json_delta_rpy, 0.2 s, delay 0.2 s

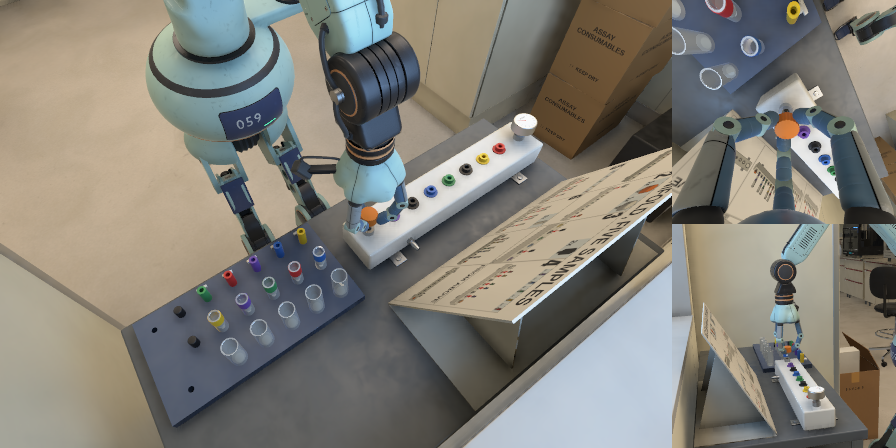R 470 9 84, 0 0 -100, -43 90 0, 20, tips 0 -15 145, 17 10 147, -17 9 146. Base. Camera 746 -203 592, -48 27 -83, 56 83 -5

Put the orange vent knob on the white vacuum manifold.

{"arm": {"position": {"x": 0.1, "y": -0.6, "z": -4.4}, "grip": 0.17, "middle": {"middle_x": 0.3, "middle_y": 1.5, "middle_z": 0.0}}}
